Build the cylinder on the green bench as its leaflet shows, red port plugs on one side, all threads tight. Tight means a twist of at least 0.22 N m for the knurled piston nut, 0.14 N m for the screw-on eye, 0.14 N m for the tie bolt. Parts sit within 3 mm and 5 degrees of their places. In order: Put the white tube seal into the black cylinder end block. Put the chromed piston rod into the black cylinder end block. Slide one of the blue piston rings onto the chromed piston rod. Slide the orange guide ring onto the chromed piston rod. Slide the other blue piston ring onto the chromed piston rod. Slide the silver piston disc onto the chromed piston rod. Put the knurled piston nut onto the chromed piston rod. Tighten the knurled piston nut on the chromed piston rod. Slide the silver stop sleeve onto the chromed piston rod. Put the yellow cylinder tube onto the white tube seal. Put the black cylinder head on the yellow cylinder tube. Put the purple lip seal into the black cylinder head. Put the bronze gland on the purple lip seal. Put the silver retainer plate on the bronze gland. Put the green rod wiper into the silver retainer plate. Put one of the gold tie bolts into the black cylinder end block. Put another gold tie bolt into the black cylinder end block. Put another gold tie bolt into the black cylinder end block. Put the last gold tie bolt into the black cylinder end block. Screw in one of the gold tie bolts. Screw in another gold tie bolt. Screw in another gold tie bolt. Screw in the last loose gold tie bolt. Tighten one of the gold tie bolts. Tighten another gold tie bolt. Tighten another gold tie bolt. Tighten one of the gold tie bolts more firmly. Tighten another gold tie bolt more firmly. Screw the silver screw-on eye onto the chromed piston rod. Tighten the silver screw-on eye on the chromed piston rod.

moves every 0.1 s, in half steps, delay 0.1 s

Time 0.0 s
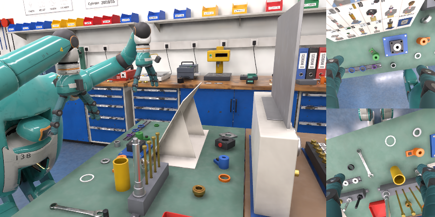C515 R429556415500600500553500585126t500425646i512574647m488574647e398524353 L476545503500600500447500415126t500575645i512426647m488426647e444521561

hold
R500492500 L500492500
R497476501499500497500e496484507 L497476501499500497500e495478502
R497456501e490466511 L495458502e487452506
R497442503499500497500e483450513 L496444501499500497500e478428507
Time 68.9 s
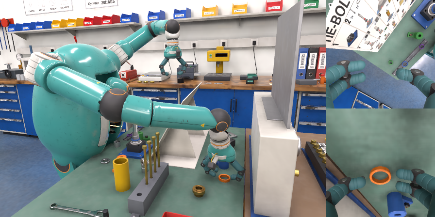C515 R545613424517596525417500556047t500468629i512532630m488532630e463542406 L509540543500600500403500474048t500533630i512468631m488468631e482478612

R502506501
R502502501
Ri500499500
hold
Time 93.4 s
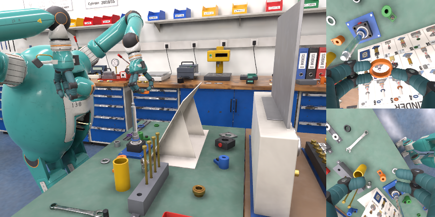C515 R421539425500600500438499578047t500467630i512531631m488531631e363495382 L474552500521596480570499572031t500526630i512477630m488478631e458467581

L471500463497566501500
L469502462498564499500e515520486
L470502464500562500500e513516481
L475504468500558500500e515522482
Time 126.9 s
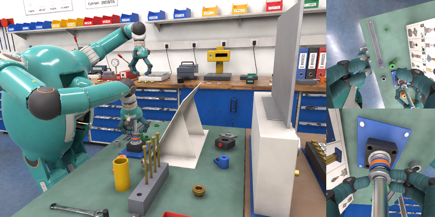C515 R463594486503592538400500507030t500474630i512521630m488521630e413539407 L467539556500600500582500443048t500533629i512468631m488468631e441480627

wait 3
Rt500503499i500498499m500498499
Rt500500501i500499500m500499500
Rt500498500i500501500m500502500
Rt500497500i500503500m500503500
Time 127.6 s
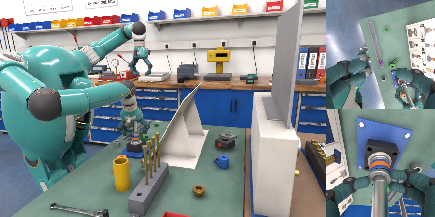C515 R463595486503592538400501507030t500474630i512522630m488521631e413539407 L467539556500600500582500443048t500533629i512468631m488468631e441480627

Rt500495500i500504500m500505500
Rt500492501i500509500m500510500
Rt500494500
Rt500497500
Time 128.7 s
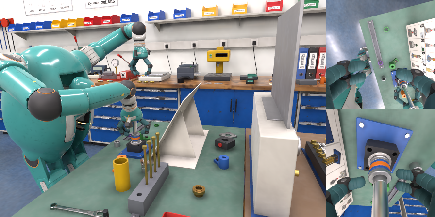C515 R463595486503592538400500507048t500467630i512532630m488532631e413539407 L467539556500600500582500443048t500533629i512468631m488468631e441480627

R499480472
R498472463
R495466458500502500500e482472473
R492462442499506502500e469466462
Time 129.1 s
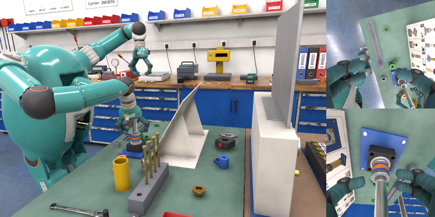C515 R463590480503592538400500508048t500467630i512532630m488532631e411537404 L467539556500600500582500443048t500533629i512468631m488468631e441480627

R485462425499512502500
R473476411499522502500
R463494403499532504500
R461502402499534504500
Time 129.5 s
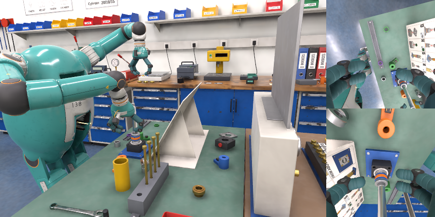C515 R458584463507593537402499521048t500467630i512532630m488532631e400530393 L467539556500600500582500443048t500533629i512468631m488468631e441480627

R463504405499536504500
R463504405498536506500
R461506402498534506500e416466467
R461512402497534503500
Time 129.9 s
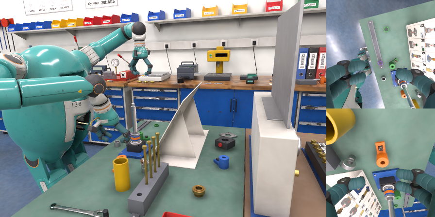C515 R450585441514594533412497547048t500467630i512532630m488532631e381526383 L467539556500600500582500443048t500533629i512468631m488468631e441480627

R461516404497536503500
R463514403497536503500
R463516403497536503500
R461518404497536503500
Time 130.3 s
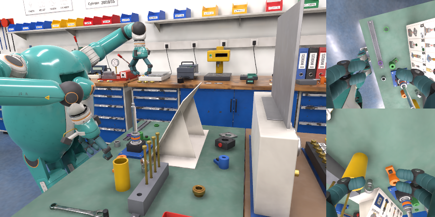C515 R441588419520595526428496569048t500467630i512532630m488532631e363519379 L467539556500600500582500443048t500533629i512468631m488468631e441481627

R459518404495534502500
R459518404495534502500
R459518404494536504500
R461518404494536504500
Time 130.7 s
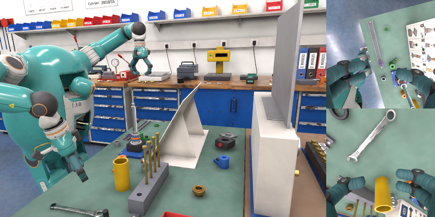C515 R432592398524596517449497586048t500467630i512532630m488532631e350512379 L467539556500600500582500443048t500533629i512468631m488468631e441481627

R461518404495534502500
R462520407495534502500
R467524417497532503500
R480534447497522501500
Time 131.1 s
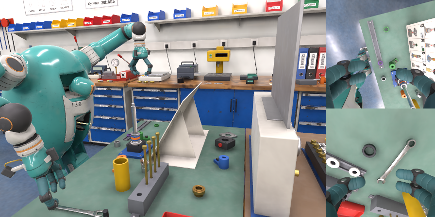C515 R424596377524597507474499596048t500467630i512532630m488532631e343508380 L467539556500600500582500443048t500533629i512468631m488468631e441481627

R491540478497512501500
R499526496
hold
hold
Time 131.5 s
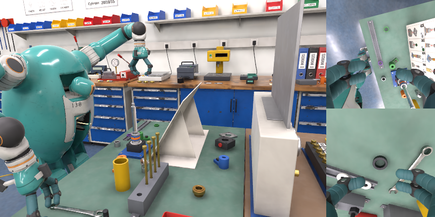C515 R422603372524597505482500598048t500467630i512532630m488532631e343510379 L467539556500600500582500443048t500533629i512468631m488468631e441481627

R499500502
R499504502t500503500i500497500m500497500
R500520500t500504499m500497499e509504499
R501536498t500503500m500497500
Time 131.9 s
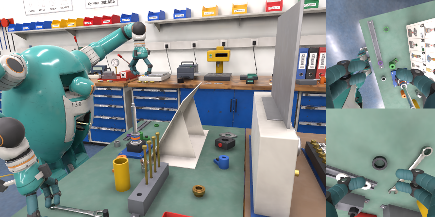C515 R422603372524597504482500598046t500468630i512531630m488531631e343511379 L467539556500600500582500443048t500533629i512468631m488468631e441480627

R501538498
R498538499
R500530500
R502524501
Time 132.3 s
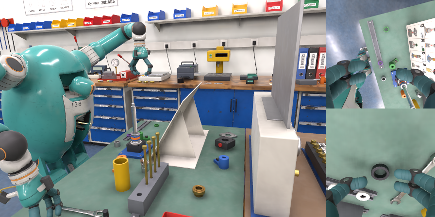C515 R422612372524597505481500598042t500470630i512529630m488529631e345514379 L467539556500600500582500443048t500533629i512468631m488468631e441480627

R502516501
R502512501
R500508500
hold
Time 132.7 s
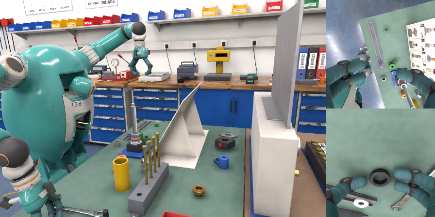C515 R422615372524597505481500598042t500470630i512529630m488529631e346517379 L467539556500600500582500443048t500533629i512468631m488468631e441480627

hold
Rt500505500i500496501m500495500
R498500499
Rt500505500i500495501m500495500
Rt500503500i500495500m500495500
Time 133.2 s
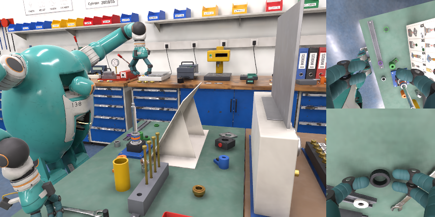C515 R422615372524597504482500598035t500474630i512526631m488525631e346517379 L467539556500600500582500443048t500533629i512468631m488468631e441480627

Ri500495500m500495500
R501500498t500502500i500495500m500495500
Rt500503500i500495500m500495500
Rt500498500i500495500m500501500
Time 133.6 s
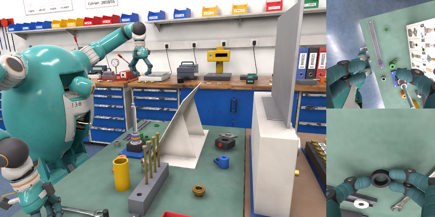C515 R422615372524597504481500598028t500476630i512521631m488520631e346517379 L467539556500600500582500443048t500533629i512468631m488468631e441480627

Rt500500499i500499499m500499499
Rt500502498i500498499m500498499
Rt500504498m500497499
Rt500502499i500500499m500498499
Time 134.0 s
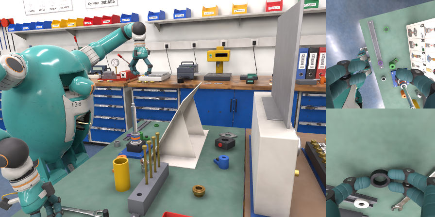C515 R422615372524597504481500598027t500476629i512520631m488520630e346517379 L467539556500600500582500443048t500533629i512468631m488468631e441480627

Rt500502499i500499499
Rt500503499m500498499
Ri500498499
Rt500504499i500497499m500496499
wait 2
R500494500
R499486502t500504499i500496499
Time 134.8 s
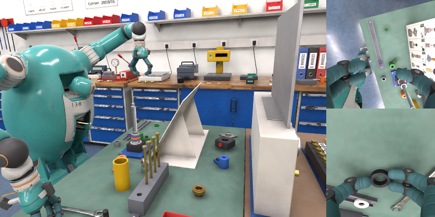C515 R422615372524597504481500598026t500476629i512520630m488520631e346517379 L467539556500600500582500443048t500533629i512468631m488468631e441480627

R499476502m500495498
R501472504
R507466515500496500500
R512460534500490500500
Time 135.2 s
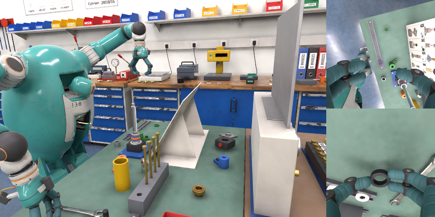C515 R422611372524597504481500598026t500476629i512519631m488519631e345514379 L467539556500600500582500443048t500533629i512468631m488468631e441480627

R519454555500484500500t500505498
R526448572500480500500
R530444580500478500500i500496498
R531444582502478501500
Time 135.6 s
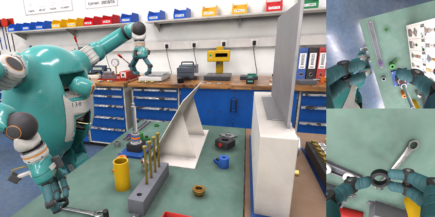C515 R426601383524597507471501596026t500476629i512519631m488519631e345511379 L467539556500600500582500443048t500533629i512468631m488468631e441480627

R529444582502478501500
R529444582500476500500
R529444582500476500500
R529442582502476501500
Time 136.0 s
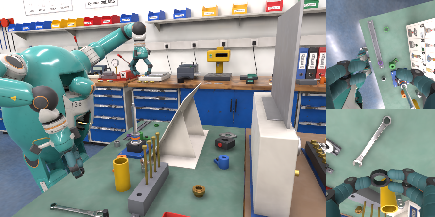C515 R433588402522597511455501589026t500476629i512519631m488519631e350510379 L467539556500600500582500443048t500533629i512468631m488468631e441480627

R529442582502478501500m500495497
R531444582500478500500e559504501
R530444584500476500500e568502506
R530442586502476501500
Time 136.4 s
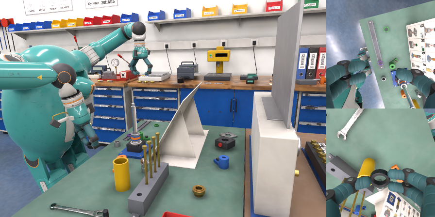C515 R439575420520597514440501580026t500476629i512519631m488519631e361512379 L467539556500600500582500443048t500533629i512468631m488468631e441480627

R530438584500478500500
R529446584499478502500
R530444584502476501500
R532448587502476501500
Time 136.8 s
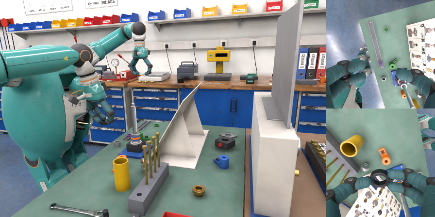C515 R446562439517597517426501568026t500476630i512519631m488519630e378513382 L467539556500600500582500443048t500533629i512468631m488468631e441480626

R536460593500476500500
R539474598501476498500e595494551
R539488598501478498500e588496557
R537496597500478500500e584500563
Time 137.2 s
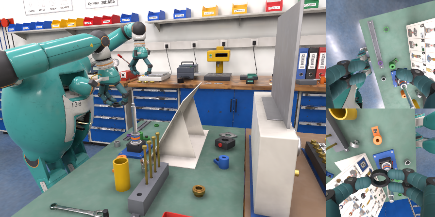C515 R453553459513597521415500553026t500476630i512519631m488519630e399512391 L467539556500600500582500443048t500533629i512468631m488468631e441480627

R535498594500478500500
R532502585502480501500
R524508565503484499500
R513514542501488498500
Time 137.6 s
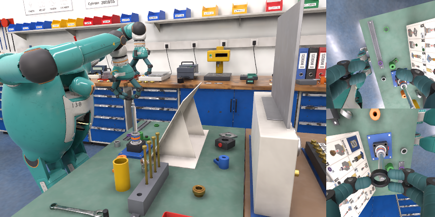C515 R461553480509597523408499538026t500476630i512519631m488519630e416512406 L467539556500600500582500443048t500533629i512468631m488468631e441481627

R506510521
hold
R500500500
hold
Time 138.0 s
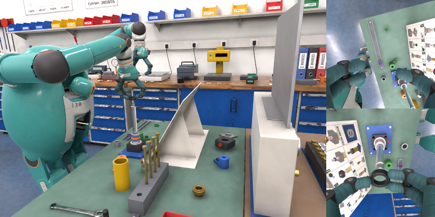C515 R463555486508597523406500533026t500476630i512519631m488519630e420513410 L467539556500600500582500443048t500533629i512468631m488468631e441481627

hold
R498504499
R498510499
R499512497
R499510497
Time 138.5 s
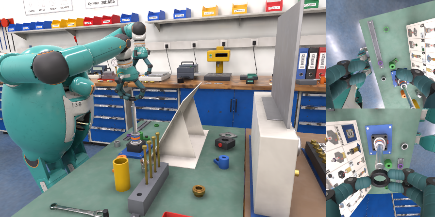C515 R463556486508597523406500533026t500476630i512519631m488519630e420514410 L467539556500600500582500443048t500533629i512468631m488468631e441481627

R501508498
R500508500
R499510502
R499512502
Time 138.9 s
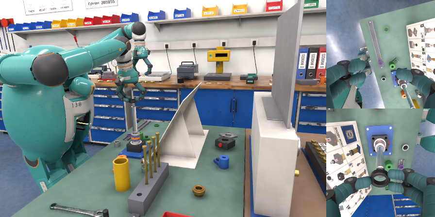C515 R463558485508597523406500533026t500476630i512519631m488519630e419515410 L467539556500600500582500443048t500533629i512468631m488468631e441481627

R500512500
R500510500
R500510500
R500508500
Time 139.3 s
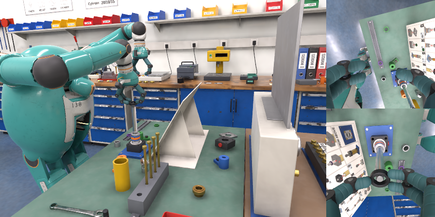C515 R463560486508597523406500533026t500476630i512519631m488519630e419517410 L467539556500600500582500443048t500533629i512468631m488468631e441481627

R500508500
R500510500
R500510500
R500510500
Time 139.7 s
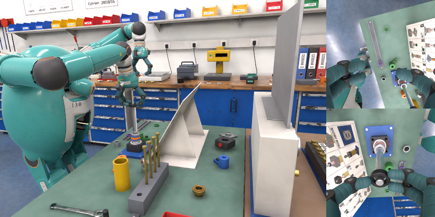C515 R463563486508597523406500533026t500476630i512519631m488519630e419518409 L467539556500600500582500443048t500533629i512468631m488468631e441481627

hold
R500502500
hold
hold
R501524498507500498500
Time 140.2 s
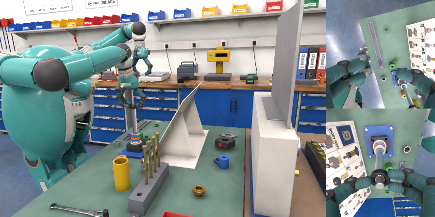C515 R463564486508597523406500533026t500476630i512519631m488519630e419519409 L467539556500600500582500443048t500533629i512468631m488468631e441481627

R501550498512500496500
R499560496516500495500
R499556497517500493500
R498552499510500495500e478534484
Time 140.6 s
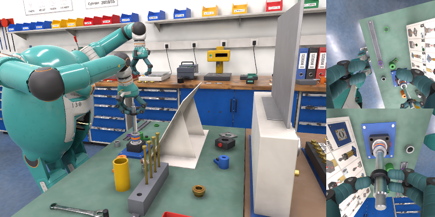C515 R463573485511595531406500533026t500476630i512519631m488519630e415526406 L467539556500600500582500443048t500533629i512468631m488468631e441481627

R497550501505500498500e487524494
R499550502
R500550500
R500536500
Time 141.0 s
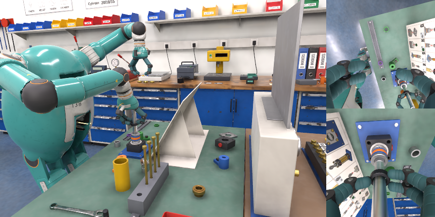C515 R463584486513592536406500533026t500476630i512519631m488519630e412533404 L467539556500600500582500443048t500533629i512468631m488468631e441480627

R500526500
R500518500
R501514498
hold
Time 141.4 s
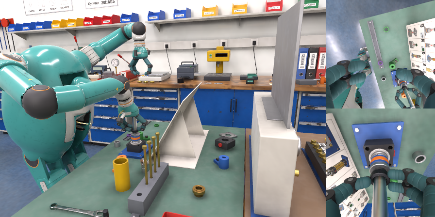C515 R463591486513592536406500533026t500476630i512519630m488519630e411537404 L467539556500600500582500443048t500533629i512468631m488468631e441480627

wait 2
Rt500502499i500498499m500497498
Rt500501500i500499500m500499500
Rt500498500i500502500m500502500
Rt500497500i500503500m500503500
Rt500495500i500505500m500505500
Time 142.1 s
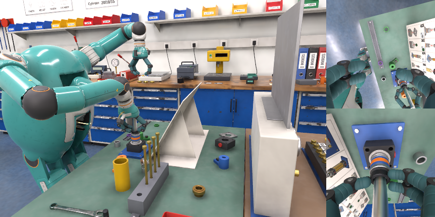C515 R463592486513592536406500533027t500476629i512520631m488520631e411537404 L467539556500600500582500443048t500533629i512468631m488468631e441480627

Rt500492501i500509500m500509500
Rt500495500i500508500
hold
hold
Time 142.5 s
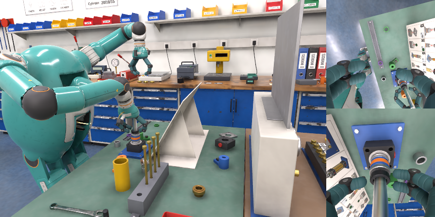C515 R463592485513592536406500533042t500469630i512528631m488528631e411538404 L467539556500600500582500443048t500533629i512468631m488468631e441480627

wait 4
R499502502
hold
R500500500
hold
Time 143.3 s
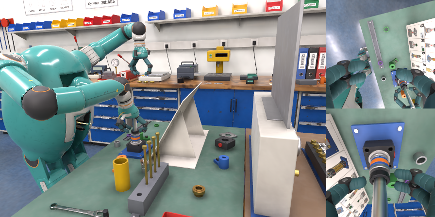C515 R463592486513592536406500533044t500469629i512530631m488530631e411538404 L467539556500600500582500443048t500533629i512468631m488468631e441480627

Lt500501502i500498502m500498502
Lt500510510i500489510m500489509
Lt500525516i500474515m500474515
Lt500532514i500469514m500469514
Lt500527507i500474507m500474507
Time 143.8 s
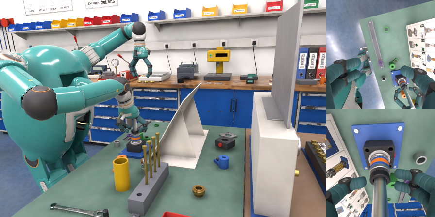C515 R463592486513592536406500533044t500469629i512530631m488530631e411538404 L467539556500600500582500443082t500549643i512450643m488450643e441480627

Lt500518501i500486502m500486502
Lt500510499i500490500m500491500
hold
hold
R496492488 Lt500501500
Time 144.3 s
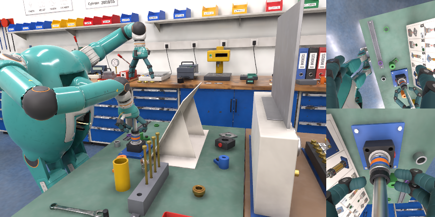C515 R463592486513592536406500533044t500469629i512530631m488530631e411538404 L467539556500600500582500443126t500574646i512426647m488427647e441480627

R491482476
R488474468
R487468464
R488460460
